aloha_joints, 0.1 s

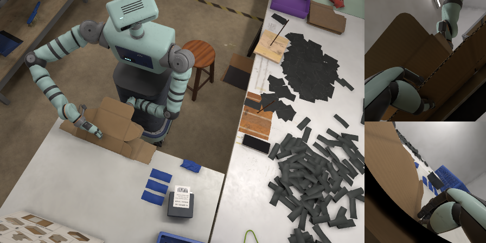R joints 71 60 -76 103 -76 25 131, 500 -70 799, 9 31 -95, 24 92 32, 1, tips 9 34 104, 17 48 105, 4 48 106. L joints 45 12 -99 88 -30 -133 153, 390 -35 757, 96 -7 -26, -26 2 -97, 0, tips 10 -31 104, 21 -40 103, 2 -41 105. Torso joints 176. Base. Camera 819 379 1992, -42 -4 -91, -30 95 10
[0.778, 0.214, -1.721, 1.536, -0.524, -2.317, 2.676, 0.00, 0.010, -0.031, 0.104, 0.021, -0.040, 0.103, 0.002, -0.041, 0.105, 1.232, 1.053, -1.331, 1.799, -1.324, 0.431, 2.283, 0.01, 0.009, 0.034, 0.104, 0.017, 0.048, 0.105, 0.004, 0.048, 0.106, 0.176, 0.000, 0.000, 0.000]

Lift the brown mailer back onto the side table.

[0.785, 0.216, -1.723, 1.542, -0.522, -2.314, 2.670, 0.00, 0.016, -0.058, 0.092, 0.017, -0.031, 0.098, 0.005, -0.032, 0.100, 1.215, 1.049, -1.313, 1.790, -1.305, 0.436, 2.251, 0.12, 0.021, 0.025, 0.106, 0.019, 0.048, 0.105, 0.004, 0.048, 0.105, 0.175, 0.000, 0.000, 0.000]
